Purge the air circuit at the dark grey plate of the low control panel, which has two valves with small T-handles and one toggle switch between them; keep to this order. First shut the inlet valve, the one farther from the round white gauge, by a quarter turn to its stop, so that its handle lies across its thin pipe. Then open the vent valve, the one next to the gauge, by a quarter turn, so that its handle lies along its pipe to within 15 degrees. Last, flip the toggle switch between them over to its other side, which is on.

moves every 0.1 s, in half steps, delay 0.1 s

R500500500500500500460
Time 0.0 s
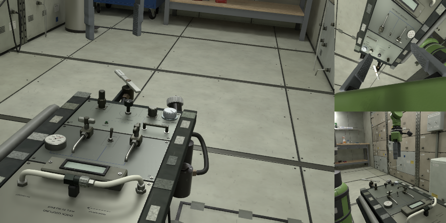C525 R476562477500600500419500442104

R503512500500488500460
R510530499500470500460
R517550498500448500460
R521562497499432498460
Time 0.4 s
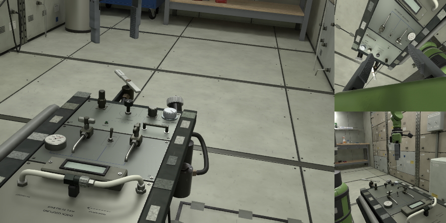C525 R477567477500600500430500429075

R524570498500420497462
R526572499500414497500
R527574498499410498500
R527572498497408497500
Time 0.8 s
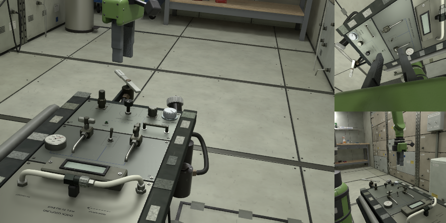C525 R482581476501600500477500403037

R526574496497408497500
R524572498497410497500
R523572496497410497500
R524572498497406497500
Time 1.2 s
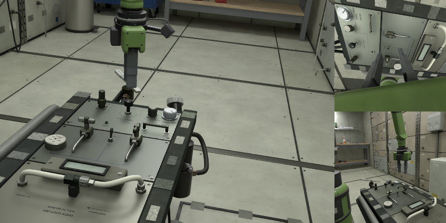C525 R487595476502600500537499407037

R521572497497410497500
R520574499497412497500
R516572497497424497500
R513568500499434498500
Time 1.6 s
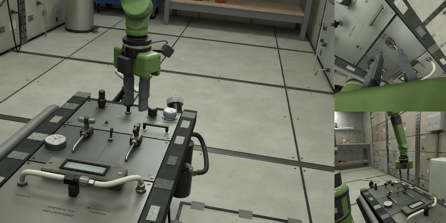C525 R491609476504600500581497442037

R510558499499450498500
R504550499499464498500
R502538499499478498500
R500528500499490498463
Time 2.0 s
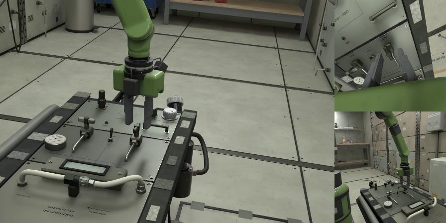C525 R492618475504600500593496464037

R503516500
hold
hold
hold
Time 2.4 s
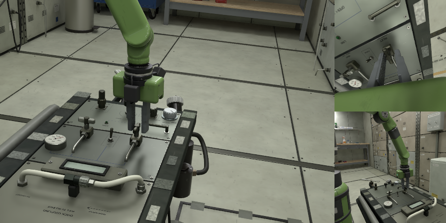C525 R491622476504600500594497467015

hold
hold
hold
R506498498500516497500
R503498497500534497500
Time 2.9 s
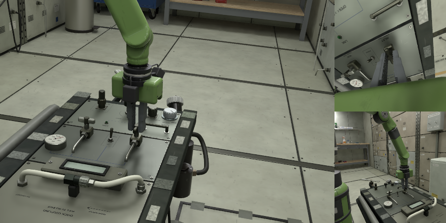C525 R491622476504600500593497465015

R504498499502556499500
R503498500503570497500
R503498500503578497500
R503498500503584497500
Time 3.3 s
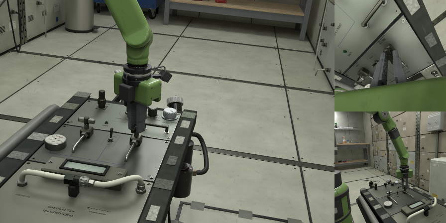C525 R491622476504600500571497430015

R503498500504598499500
R503498500504612499500
R502498499504614499500
R502498499504608499500
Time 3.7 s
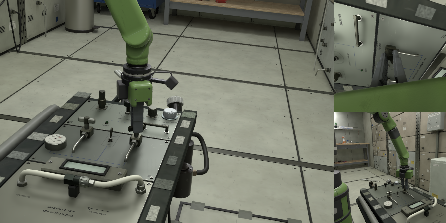C525 R491622476504600500511500401015

R502498499504588499500
R502498499504564499500
R502500499503544500500
R502500499502530499500
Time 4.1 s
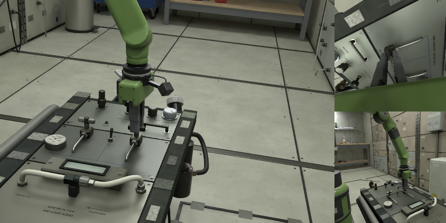C525 R491621476504600500467501405015

hold
hold
R500500500
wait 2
R500500500503502500523
hold
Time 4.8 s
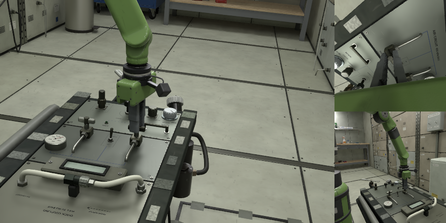C525 R491621476504600499460501409015

hold
hold
R500500500500502500500
hold
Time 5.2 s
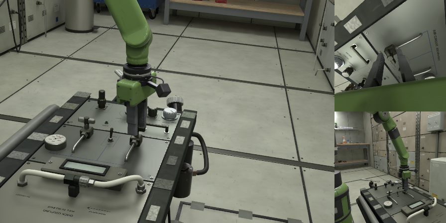C525 R491621476504600500459502409038

R497492503500496500500
R490478504500484500500
R471468506498476501500
R444468512500474503500
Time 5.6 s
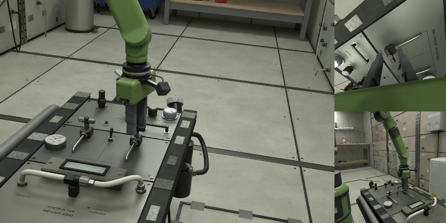C525 R490619476505600500464502407038

R422476514500474503500
R414484514500474503500
R413496512498474504500
R414508514498474504500
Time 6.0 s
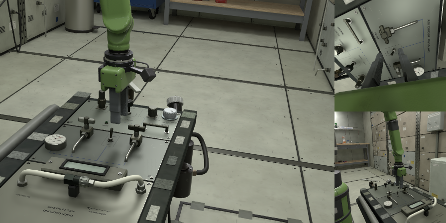C525 R478615478504600500479501402038

R424520513500474503500
R438528511500474503500
R460530506500480503500
R474526504500488503500
